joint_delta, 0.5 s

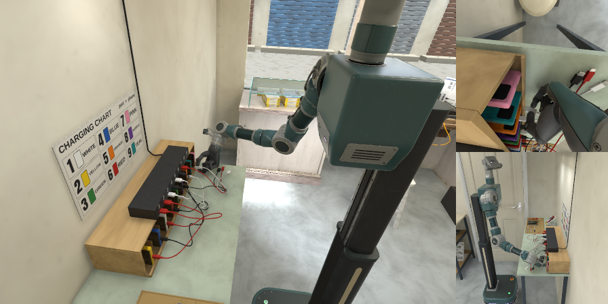R joints 11 23 20 63 64 -86 94, 511 -310 51, 53 84 -12, -19 -3 -98, 2, tips 19 34 106, 19 57 108, 7 44 65, -10 42 57, -22 41 52. Torso joints 904. Base. Camera 286 590 731, 8 -84 -54, -99 -12 3

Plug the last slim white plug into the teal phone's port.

R520499492476495506494498t500504499i500495498m500501498r500501499l500501500 B500500500
